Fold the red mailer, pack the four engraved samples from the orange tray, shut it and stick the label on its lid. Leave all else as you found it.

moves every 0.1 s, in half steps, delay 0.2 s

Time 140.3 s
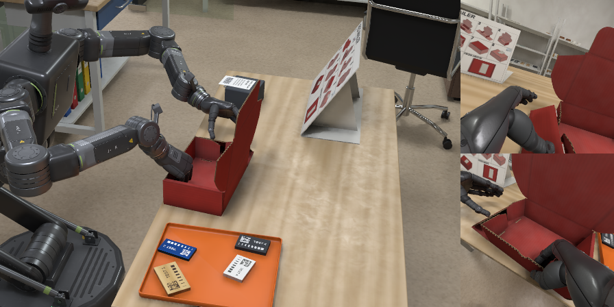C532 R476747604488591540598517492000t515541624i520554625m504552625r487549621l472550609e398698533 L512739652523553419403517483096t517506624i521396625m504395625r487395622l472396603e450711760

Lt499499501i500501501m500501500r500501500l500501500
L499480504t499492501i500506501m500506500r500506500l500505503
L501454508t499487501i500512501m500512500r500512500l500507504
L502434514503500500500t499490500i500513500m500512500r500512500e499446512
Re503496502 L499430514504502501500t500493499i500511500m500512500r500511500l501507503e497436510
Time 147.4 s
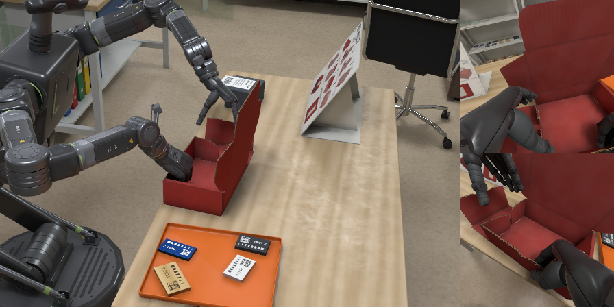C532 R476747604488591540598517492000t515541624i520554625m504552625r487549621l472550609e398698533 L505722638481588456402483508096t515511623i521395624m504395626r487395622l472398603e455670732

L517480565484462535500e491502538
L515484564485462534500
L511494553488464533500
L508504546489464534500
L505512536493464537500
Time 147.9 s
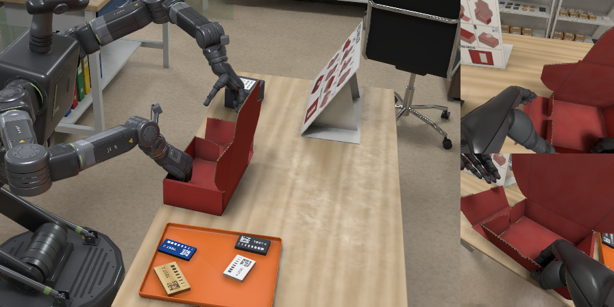C532 R476747604488591540598517492000t515541624i520554625m504552625r487549621l472550609e398698533 L508717652474574437413454482096t515511623i521395624m504395626r487395622l472398603e453671743

L503518530494462535500
L499522524495462536500
L499526522495464536500e503508500
L500528523495464536500
L502528521495462536500
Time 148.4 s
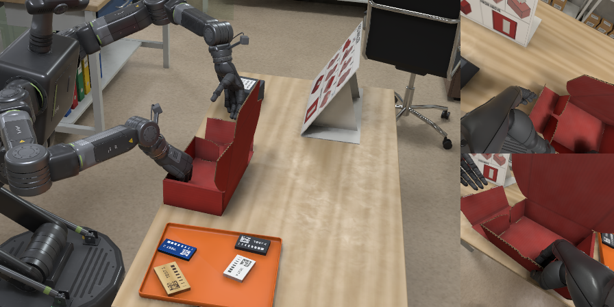C532 R476747604488591540598517492000t515541624i520554625m504552625r487549621l472550609e398698533 L509721658475561425441429462096t515511623i521395624m504395626r487395622l472398603e453674744

L499530522495462536500
L498530519495464536500
L499524514497472528500
L498512509499484514500
hold
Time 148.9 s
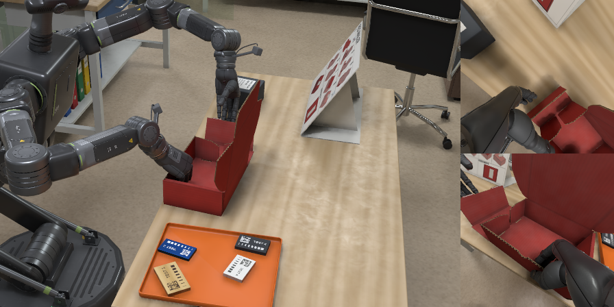C532 R476747604488591540598517492000t515541624i520554625m504552625r487549621l472550609e398698533 L509728662483552416478415452096t515511623i521395624m504395626r487395622l472398603e454678745

hold
L500498500
R496508502 L498502499
R493500502498500499500 L497518490
R493490502497500498500 L495536484
R499480502500500503500 L494550478e509516484
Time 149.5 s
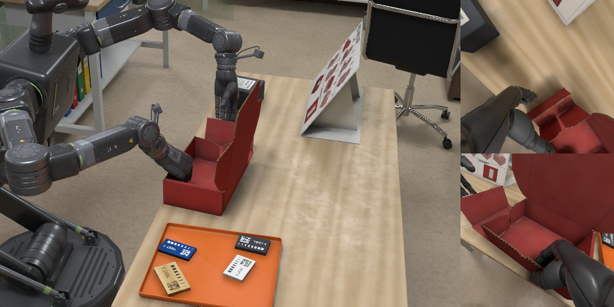C532 R475747604488591540598516492000t515541624i520554625m504552625r487549621l472550609e398698533 L509729662484552416480415451096t515511623i521395624m504395626r487395622l472398603e455679745

R506470499503498512500 L492550477
R510470497504498518500 L490536470
R510474497504500518500 L488520466
R507482500503500512500 L487506463
R502490501 L485502466
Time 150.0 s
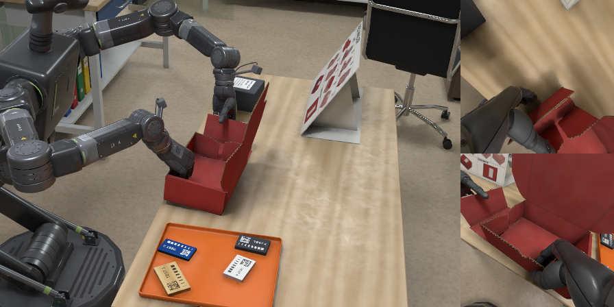C532 R477741603480589541596525492000t515541624i520554625m504553625r487550621l472550609e401695534 L508740655484552416480415451096t515511623i521395624m504395626r487395622l472398603e457682740

L487500468
R496498502 L488496469
R495506504499500494500 L492486474497498498500
R494512505497500490500 L494476475495494496500i500503501
R491516506497500488500 L495470476496490495500e498478486
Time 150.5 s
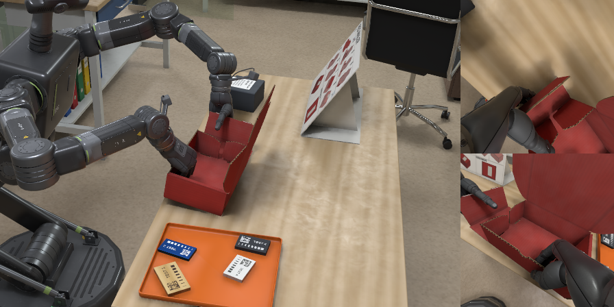C532 R477741603479588542596526492000t515541624i520554625m504553625r487550621l472550609e401695534 L506739647485552416480415451096t515511623i521392623m504395626r487395622l472398603e458682736

R491514506497500488500 L495470474496488495500i500506502e498476483
R491518506497498488500 L497470468493486492500i499506502e495476486
R491518508497498488500 L496470465493484490500i499507502
R491522508497498488500 L496474462493482490500i499506502
R494520508497500490500t502536479i499476488 L495478464494482491500
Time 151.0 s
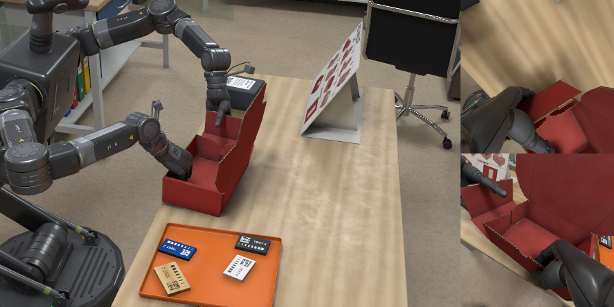C532 R475745603488591539598516492000t515541624i520554625m504552625r487549621l472550609e397697533 L506733640497550413480415452096t515511623i521395624m504394625r487395622l472397603e456676733

R495514506 L496486475495488494500m501502500r500501500l499499499
R495512506498498499500
Lm501505501r501504501
Lr501505501
Lr501506501l499497498
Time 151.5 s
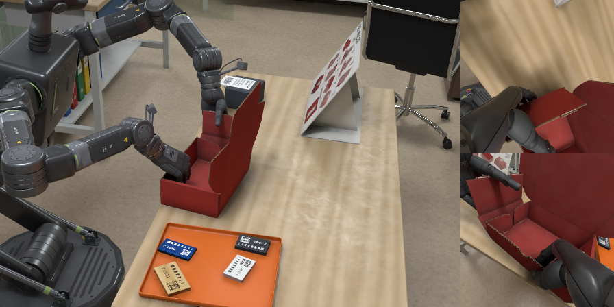C532 R475747603494593537599510491000t515541624i520554625m504552624r487548620l472550609e396698532 L506730635506548413480415452096t516512623i521397625m504392625r487391621l472398604e456672730

R495512506500498500500 L500494497t499498500i500502500m500505500
R492512507498498496500 L500488497m500506500r501506502l499496498
R491510508496498492500m501495498r501500500 L500482500t499497500i500502500r501506502
R490510510494498488500 L500478503m501505501r501506502l500498499
R490508510494498488500 L499482504t500501500i500498500
R491508508496498489500 Li500497500
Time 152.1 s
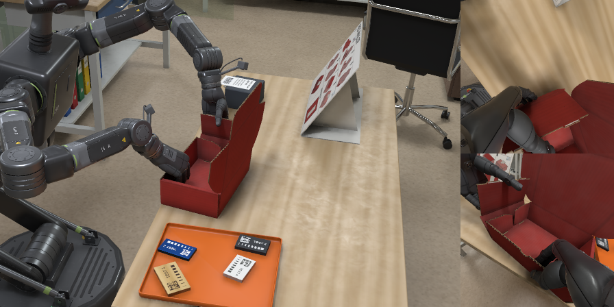C532 R475747604498593536599506491000t515541624i520554625m504552625r487548620l472550609e395699532 L506729635506548412480415452096t515510623i521399625m504397625r488395622l472395602e456672730

R494508508496498492500 Li500497500m500501501
L499496502
R495508506 Lm499500500
hold
R495508506 Lm500499500r500502500
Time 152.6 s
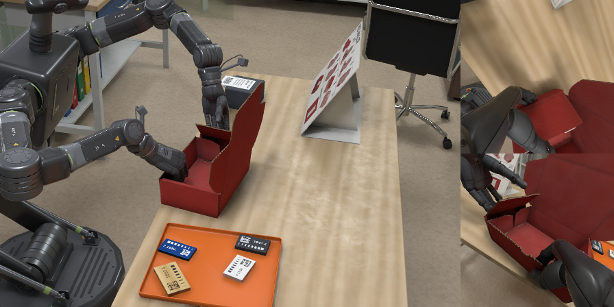C532 R474747604505594533600497491000t515541624i520555625m505552625r488549621l472550609e393699531 L506727635506547412480414453096t515511623i521397625m504397626r488396622l472396602e455671731

Lm500499500
hold
L499500502t500492501i500502500m500503499r500501500l500502501
L498506499507498498500t500486501i500508500m500508499r499500500l500506503
L501514496515496494500t500484501i500510500m500499500l500508504
L499518492519496492500t500486500m500498500
L499518492519496492500t500486500i501494499l500505502
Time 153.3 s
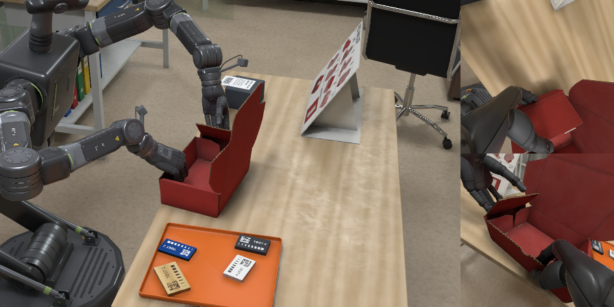C532 R474747604505594533600497491000t515542624i520555625m505552625r488549621l472550609e393699531 L506729635508551414479417448081t515499624i520405626m504400625r487395621l472401605e455670728

L498518493519496492500t500496500i500495500m500501500
L498520493519496492500t501482499i500512501m500506501r501503501e493480452
L499520492519496492500t503467495i499523501m500511501r501505501e493484452
L497520490519496492500t504456490i499527500m500513501r501506501
L498522489519496492500i499525500m500510501l499503502
